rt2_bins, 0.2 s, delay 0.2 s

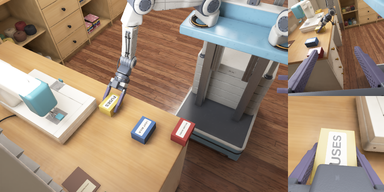R 803 -416 808, 80 0 -60, 0 -100 0, 68. L 525 220 1040, 12 -94 -31, -98 -6 -18, 80. Camera 1248 100 1651, -53 -37 -76, -52 85 -5

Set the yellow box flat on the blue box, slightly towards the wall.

0 137 157 144 128 128 128 69 128 128 128 128 128 128 0
